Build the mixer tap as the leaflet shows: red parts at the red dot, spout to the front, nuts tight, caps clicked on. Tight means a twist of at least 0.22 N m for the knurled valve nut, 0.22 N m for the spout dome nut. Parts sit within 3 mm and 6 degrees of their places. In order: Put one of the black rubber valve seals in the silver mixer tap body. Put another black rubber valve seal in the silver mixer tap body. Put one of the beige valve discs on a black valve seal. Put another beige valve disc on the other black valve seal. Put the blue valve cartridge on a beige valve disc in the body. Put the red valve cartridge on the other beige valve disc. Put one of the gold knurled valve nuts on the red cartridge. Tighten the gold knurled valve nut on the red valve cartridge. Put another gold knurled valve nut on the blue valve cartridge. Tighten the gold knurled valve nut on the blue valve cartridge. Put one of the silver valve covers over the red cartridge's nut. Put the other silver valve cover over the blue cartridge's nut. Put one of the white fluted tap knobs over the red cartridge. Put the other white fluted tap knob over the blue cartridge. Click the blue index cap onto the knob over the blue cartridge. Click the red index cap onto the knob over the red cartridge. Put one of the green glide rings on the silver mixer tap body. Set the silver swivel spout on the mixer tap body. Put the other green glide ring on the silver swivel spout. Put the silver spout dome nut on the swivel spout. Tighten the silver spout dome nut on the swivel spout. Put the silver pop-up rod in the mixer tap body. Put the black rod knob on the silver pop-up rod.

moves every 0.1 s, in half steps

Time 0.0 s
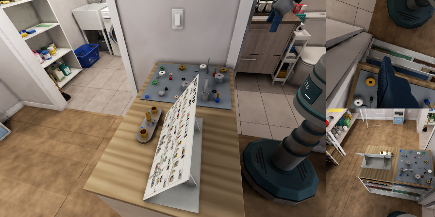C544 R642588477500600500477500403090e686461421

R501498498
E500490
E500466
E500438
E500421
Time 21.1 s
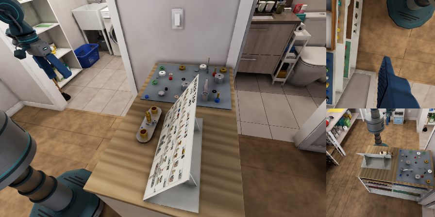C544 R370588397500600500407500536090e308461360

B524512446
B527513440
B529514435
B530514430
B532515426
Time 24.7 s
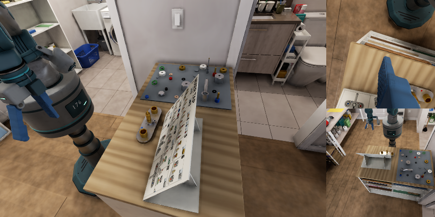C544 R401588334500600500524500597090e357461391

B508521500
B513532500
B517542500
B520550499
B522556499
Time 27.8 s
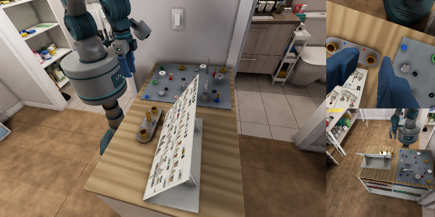C544 R456595407499600500525500597033e407463452

R557530562
R558532566
R555532564
R557530564
R557532564
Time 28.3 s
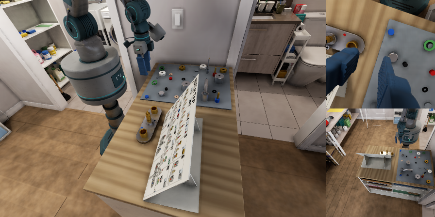C544 R471604423499600500525501597033e419466454

R557532564
R559534562
R559532562
R559532562
R559530562
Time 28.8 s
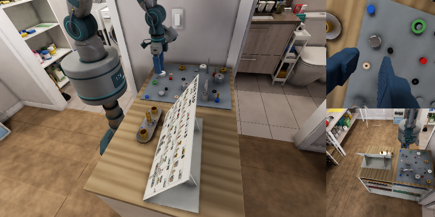C544 R485612437499600499525501597033e433472458

R557532562
R557532562
R559532562
R559530562
R557530562
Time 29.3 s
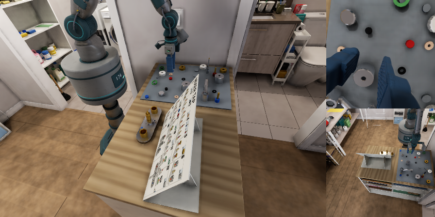C544 R503622455499600499525501597033e447481464

R554530559
R550528553
R544522545
R538518538
R530514530
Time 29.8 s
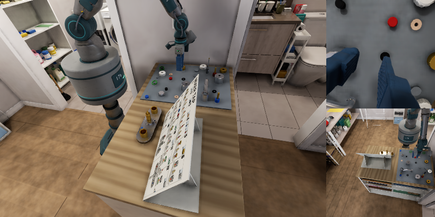C544 R516629469499600500525501597033e457489471

R522510523
R514506515
R506504509
R501500504
hold
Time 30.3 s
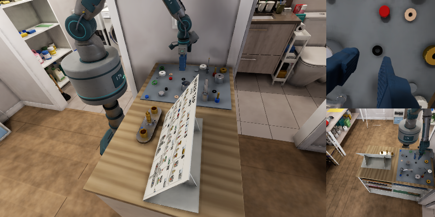C544 R519632473500600500525500597033e460492473

hold
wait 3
R498496499
R496494499
hold
hold
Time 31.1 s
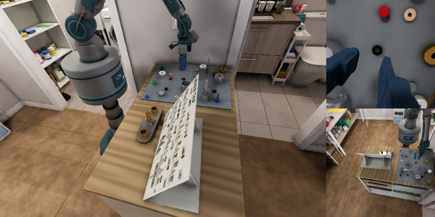C544 R519631473500600500525500597033e460492473

R498498499
hold
E507504
E529517
E560535
E595556
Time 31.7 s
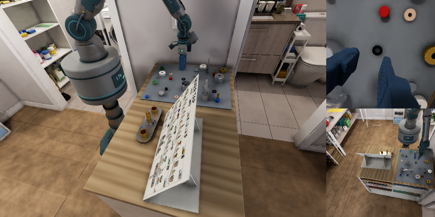C544 R519631472500600500525500597033e460492473

E623573
E642584
E648588
E641584
E621572
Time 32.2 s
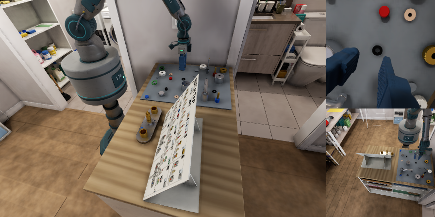C544 R519631472500600500525500597033e460492473

E590553
E553532
hold
hold
hold
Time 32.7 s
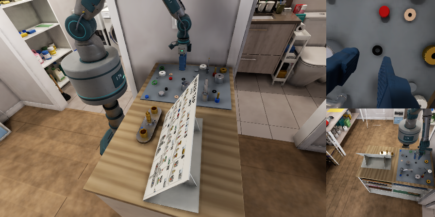C544 R519631472500600500525500597033e460492473

hold
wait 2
R502526501
R505556503500498500500
R507572504
R507564504
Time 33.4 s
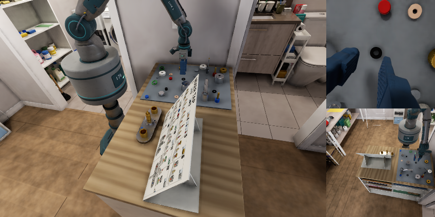C544 R521641473499600500524500597033e465499474

R503540503
hold
hold
hold
R498498499
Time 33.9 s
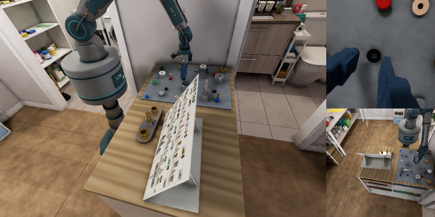C544 R521646474500600500524500597033e468502474

R498502499
R496506499
R496508499
R496510501
R496510501
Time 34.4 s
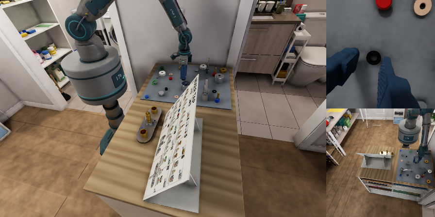C544 R521648474500600500524500597033e469504474

R494510499
R496508499
R496506499
R498502500
R498502500
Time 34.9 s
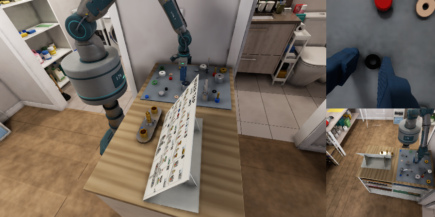C544 R520651474500600500524500597033e470505474

hold
R498502499
R498502499
R498504499
hold
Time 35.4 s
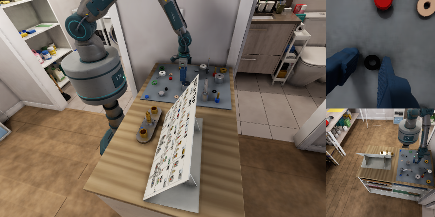C544 R520652474500600500524500597033e470506474

R498502499
R498502499
R498504500
R498498499
R498498500
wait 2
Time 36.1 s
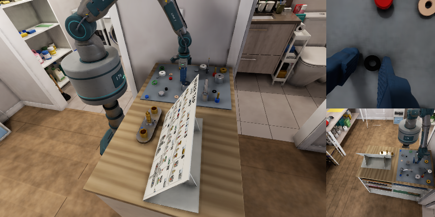C544 R521653474500600500524500597033e471507474

hold
hold
R498498500500500500485
hold
R498496499
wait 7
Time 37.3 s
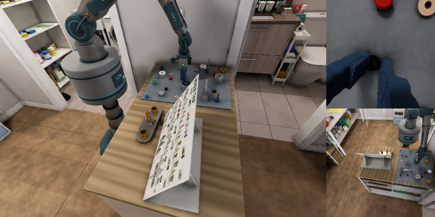C544 R521653474500600500524500597018e471507474

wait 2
R498496499500500498510
hold
R496494499506500499500
R498494499512500497500
R497494497517500496500
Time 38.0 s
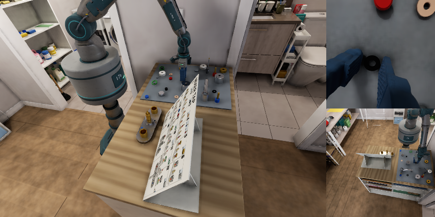C544 R520652474501600502524498597028e470506473

R497494497519500495500
R498494498518500496500
R500494500513500495500
R500496500507500497500
R498496498
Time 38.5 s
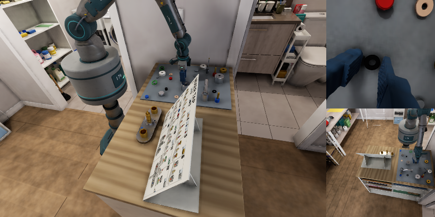C544 R520651474505599516524483596028e469505467

hold
hold
hold
R500498500
R502498500
hold
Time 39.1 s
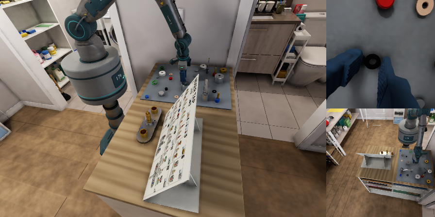C544 R521651473505599516524483596028e469505467

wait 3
R498500500
hold
R498500500
hold
R498500498
hold
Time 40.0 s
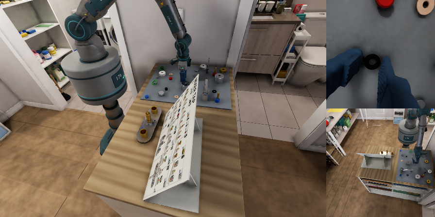C544 R521652474505599516524483596028e470506467

hold
R498498500
R496500501
hold
R498500498
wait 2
R498500500
hold
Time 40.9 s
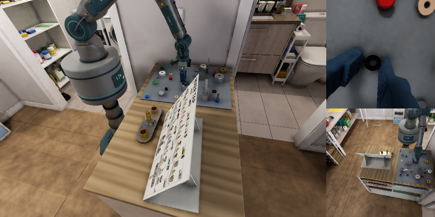C544 R521652473505599516524483596028e470506467

R498498500
hold
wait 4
R498498498502500500489
hold
hold
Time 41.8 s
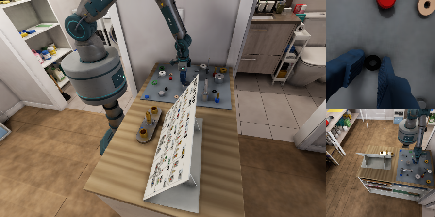C544 R521652473505598517524483596025e470506467

hold
hold
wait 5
R498496500500500500510
R498494500
hold
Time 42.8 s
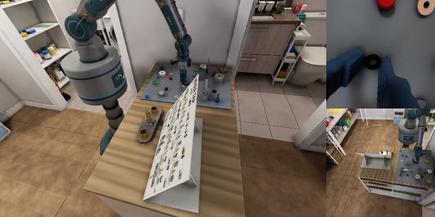C544 R521652473504598517524483596027e470506467

hold
R498496500496500501500
R500496502492500501500
hold
hold
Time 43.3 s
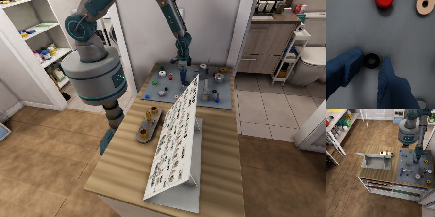C544 R521652474504599513524486596027e470506468

R498498498
hold
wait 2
R496500499
hold
R498500500
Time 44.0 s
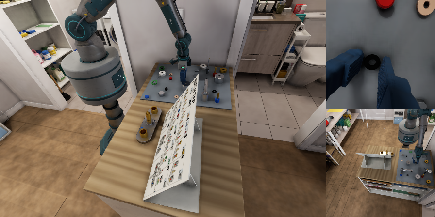C544 R521652474504599513524486596027e470506468

hold
R498500500
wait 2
R498498498
R498500498
hold
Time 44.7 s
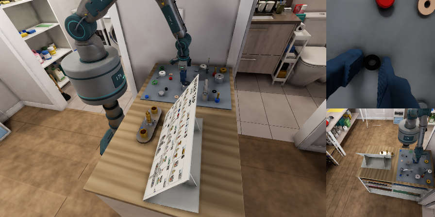C544 R521653474504599513524486596027e470506468

R498500500
hold
R498500500
hold
R498502500
hold
R498498500
hold
hold
hold
hold
hold
hold
R498500500
R498502500
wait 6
R498502500500500500492
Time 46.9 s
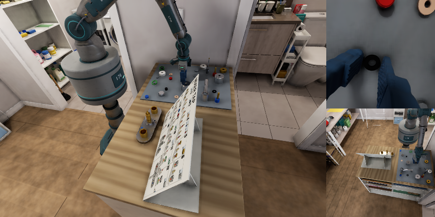C544 R521653474503599513524486596028e470507468

hold
hold
hold
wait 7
R498500500
R498496500
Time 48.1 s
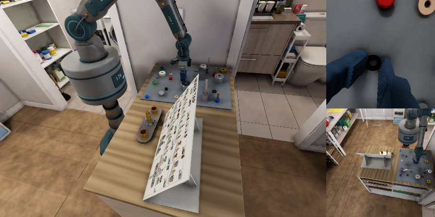C544 R521653474503599513524486596021e470507468

R498494500
R498490500
R498486500500500500504
R498482498
R498500498
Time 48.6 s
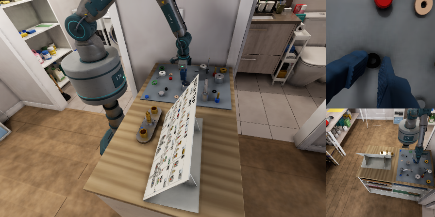C544 R521650474503599513524486596023e469505469

hold
R498506500500500500497
hold
hold
R496498501498500500508
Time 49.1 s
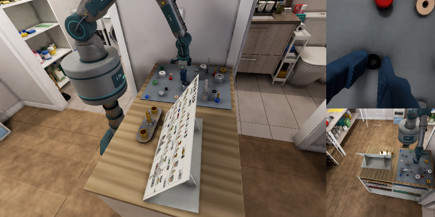C544 R521652474503599513524486596021e470506469

R496500501496500501500
R496502501494500501500
R498502498492500502500
R497500496494502501500
R497498495498506500500
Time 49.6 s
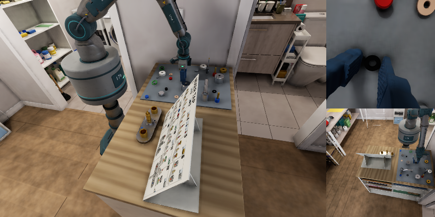C544 R521653474502600508524491597029e470506471

R497498495500512500500
R499498494500518500500
R498498492500524500500
R497498490500528500500
R496498489500532500500
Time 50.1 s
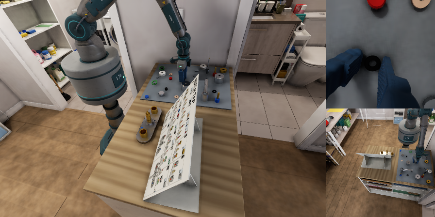C544 R521653472503600508541492591029e470506470

R495496487499534498500
R493498486499536498500
R492498486500534500500
R490498485500532500500
R488498484500528500500
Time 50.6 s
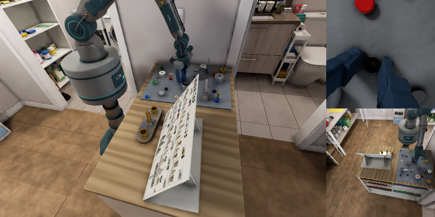C544 R519653469506600506567492574029e469505468

R486498483500526500500
R485496484500522500500
R480498483500518500500
R479498484500512500500
R479498485500508500500
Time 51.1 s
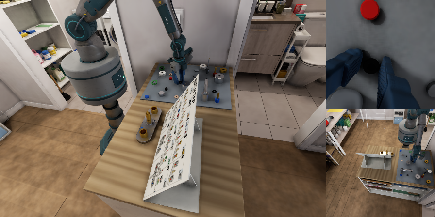C544 R515652465507600505580492560029e468503466

R478498482500506500500
R478498483500502500500
R477498485500496500500
R477496487500492500500
R477498487500488500500
